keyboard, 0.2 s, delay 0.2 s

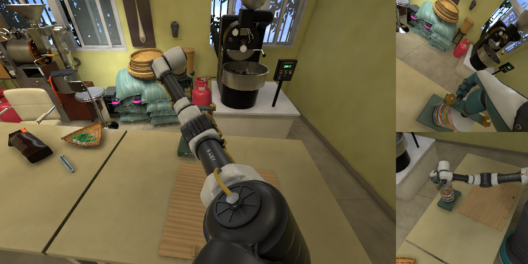R -86 374 761, 0 100 0, 10 0 100, 6, tips 14 35 124, 23 54 125, 6 58 125, -10 43 56, -22 42 51. Base. Head -62 38. Camera 748, 0 63 78, 100 0 0

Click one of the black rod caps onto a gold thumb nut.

> a1 f8 w2 x6
